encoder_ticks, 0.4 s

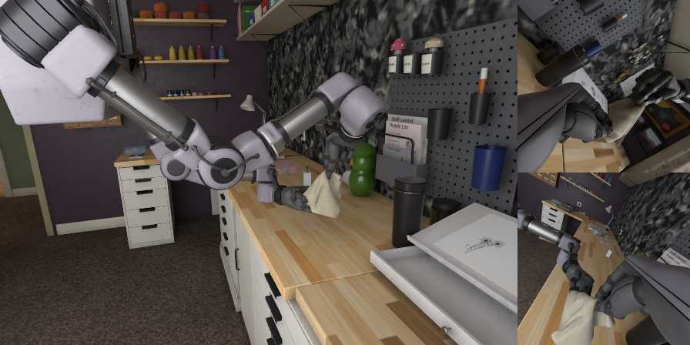R joints 39 -13 81 38 -105 -48, 573 -24 277, -12 21 -97, 28 95 17, 0, tips 15 37 125, 21 50 126, 5 49 125, -12 41 59, -27 39 53. L joints 17 2 66 102 -64 -6, 539 24 188, -16 -98 13, -99 16 0, 0, tips 14 -40 126, 21 -51 126, 5 -49 126, -12 -41 59, -27 -39 54. Torso joints 592. Base. Camera 231 -769 495, 19 95 -26, 98 -21 -4
2497,1900,2969,2478,855,1500,0,15,37,125,21,50,126,5,49,125,-12,41,59,-27,39,53,2242,2071,2804,3209,1320,1984,0,14,-40,126,21,-51,126,5,-49,126,-12,-41,59,-27,-39,54,592,0,0,2048

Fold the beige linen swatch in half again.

2489,1901,2952,2474,874,1481,0,16,46,123,21,44,123,5,47,124,-11,41,59,-27,39,54,2241,2089,2965,2977,1302,2113,0,16,-50,122,20,-44,123,5,-46,123,-11,-41,59,-27,-39,54,592,0,0,2048
